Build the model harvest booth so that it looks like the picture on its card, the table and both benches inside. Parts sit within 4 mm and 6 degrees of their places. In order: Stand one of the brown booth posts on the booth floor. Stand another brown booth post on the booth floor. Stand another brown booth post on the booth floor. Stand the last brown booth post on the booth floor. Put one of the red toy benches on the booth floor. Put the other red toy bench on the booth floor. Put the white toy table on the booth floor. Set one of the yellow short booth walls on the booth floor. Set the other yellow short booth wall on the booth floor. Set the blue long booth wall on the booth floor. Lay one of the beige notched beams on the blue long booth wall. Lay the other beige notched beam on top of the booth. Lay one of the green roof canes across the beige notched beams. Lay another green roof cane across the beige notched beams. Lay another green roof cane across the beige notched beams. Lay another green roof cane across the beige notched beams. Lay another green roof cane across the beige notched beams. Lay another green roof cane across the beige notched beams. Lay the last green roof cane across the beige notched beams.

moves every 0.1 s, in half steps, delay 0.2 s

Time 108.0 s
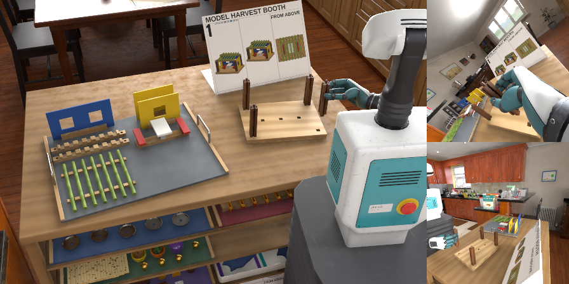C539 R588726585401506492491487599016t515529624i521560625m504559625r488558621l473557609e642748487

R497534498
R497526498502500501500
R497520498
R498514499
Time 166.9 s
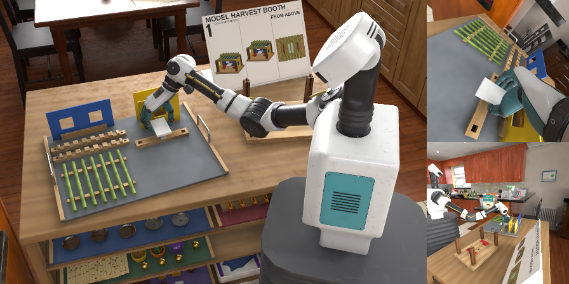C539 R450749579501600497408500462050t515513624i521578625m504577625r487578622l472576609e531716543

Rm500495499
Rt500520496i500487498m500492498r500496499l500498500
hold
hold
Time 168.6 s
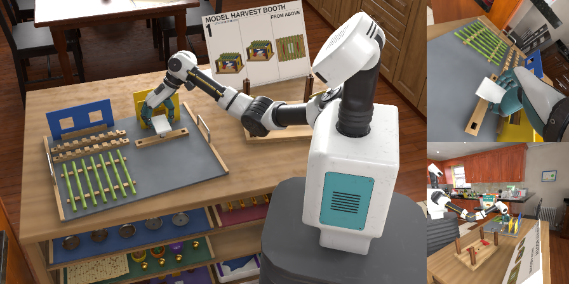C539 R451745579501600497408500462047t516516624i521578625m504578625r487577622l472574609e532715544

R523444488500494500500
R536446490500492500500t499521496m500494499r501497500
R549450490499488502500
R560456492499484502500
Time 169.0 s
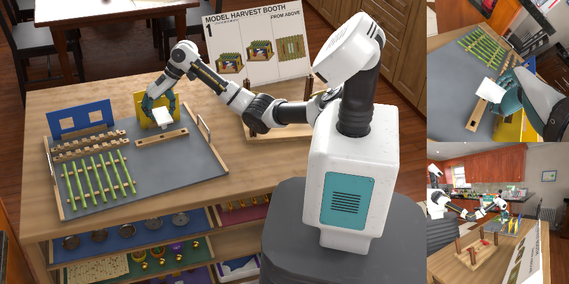C539 R454734577501600497409500459047t516516624i521578625m504578625r487577622l472574609e535714548

R569462491497482500500
R572466493498482499500
R568470498499482502500
R558474498499484502500
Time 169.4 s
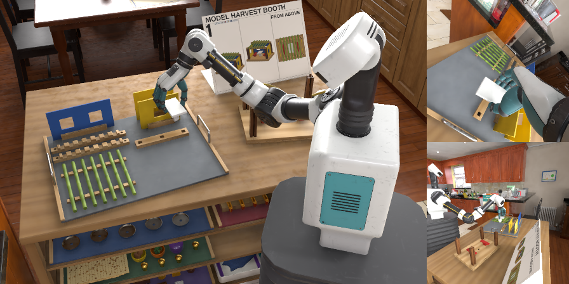C539 R467725576501600497414499449047t515516624i521578625m504578625r488578622l472574609e548713556

R547478496497488500500
R531484497498492499500
R520490498500494500500
R510492498
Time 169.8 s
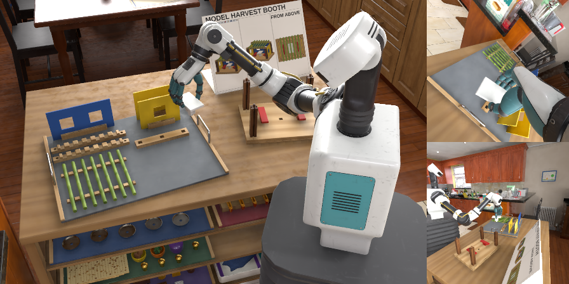C539 R479721576500600496420498440047t515516624i521578625m504578625r488578622l472574609e559709562

hold
R500496497498500499500
hold
hold
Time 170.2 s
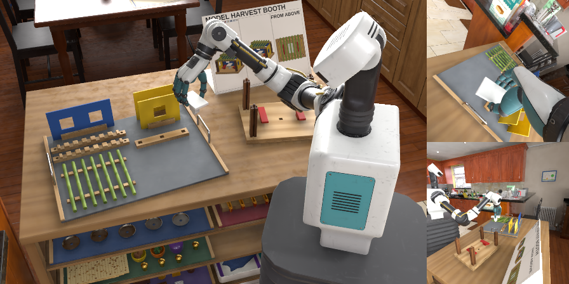C539 R480720576500600496421498439047t515516624i521578625m504578625r488578622l472574609e560708563

R502496497
B500500493
B500500480
B500500465
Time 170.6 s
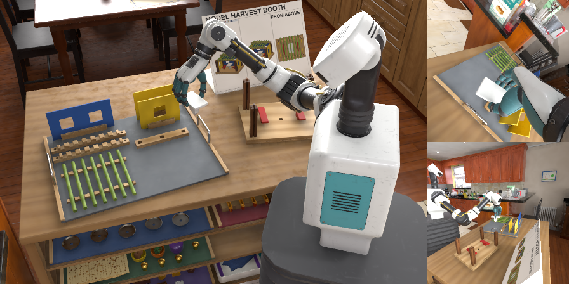C539 R480720576501600496421498439047t515516624i521578625m504578625r488578622l472574609e561708563

B500500453
B500500443
B500500434
B500500430
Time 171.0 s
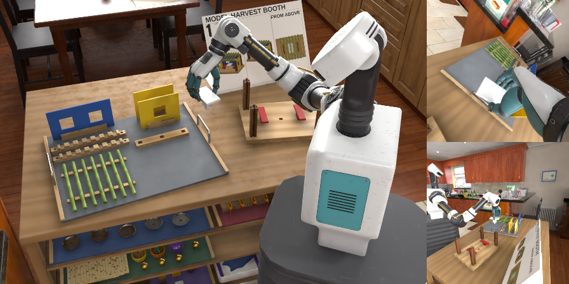C539 R500720587500600496413498451047t515516624i521578625m504578625r488578622l472574609e577708563

B500500428
B500500429
B500500434
B500500442
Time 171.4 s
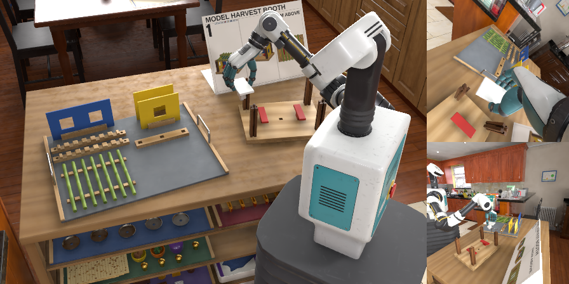C539 R528720597499600496405498468047t515516624i521578625m504578625r488578622l472574609e602708558

B500500452
B500500464
B500500477
hold
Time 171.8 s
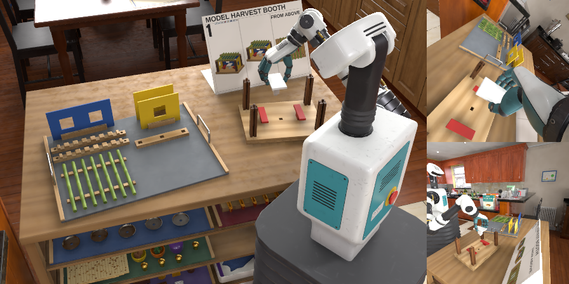C539 R555720602498600496401498485047t515516624i521578625m504578625r488578622l472574609e619708552

hold
B500500500
R500502497
R500508497
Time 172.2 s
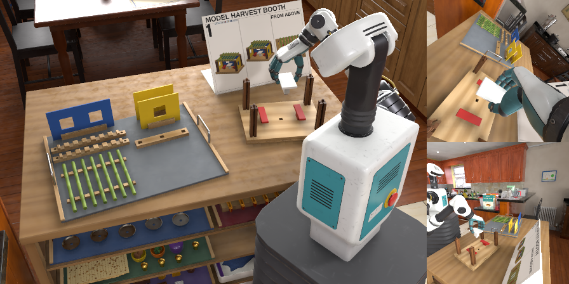C539 R558720602498600496401498487047t515516624i521578625m504578625r488578622l472574609e620708551

R497518498
R495528496502502501500
R495542496t501521496m501493498r499497500
R495550496500500503500
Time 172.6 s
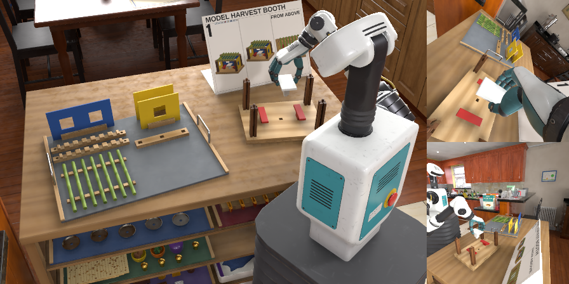C539 R557724602498600496401498487047t515516624i521578625m504578625r488578622l472574609e621710550

R495552496500500503500
R497550495
R497544495
R498536496
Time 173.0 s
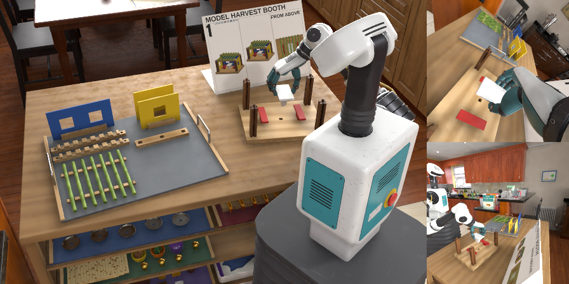C539 R556735602497600496401496488047t515516624i521578625m505578625r487578622l472574609e622714546

R498528499502502501500
R500522497
R500514497
R500508497
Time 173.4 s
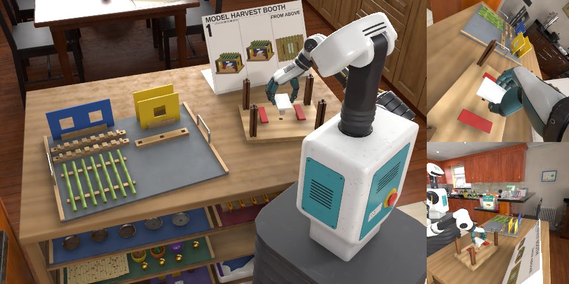C539 R556743602496600497401496488047t515516624i521578625m505578625r487577622l472574609e622717544

R500506497
R498504496
hold
R500496497
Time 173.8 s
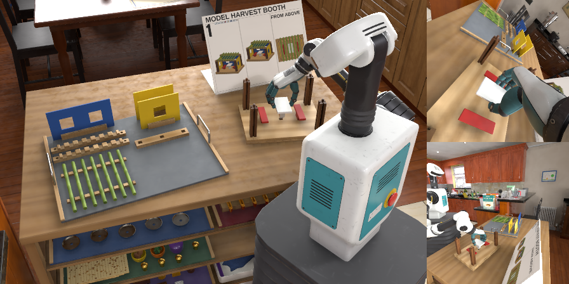C539 R556746602496600497401496488047t515516624i521578625m505578625r487577622l472574609e622718544

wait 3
R500498497
hold
R501500496
R501500496
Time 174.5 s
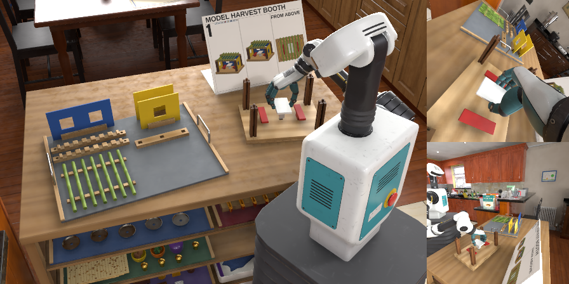C539 R556746602496600497401496488047t515516624i521578625m505578625r487577622l472574609e622718544

R501502496
R501502496
R500502497i499488498r501496499
R501502498
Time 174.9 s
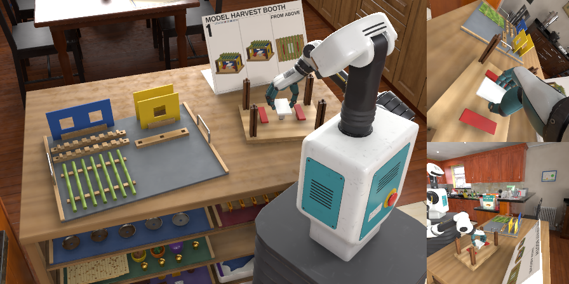C539 R556747602496600497401496488047t515516624i521578625m505578625r487578622l472574609e622718543

R501506498
R500506497
R500504497
R500502497
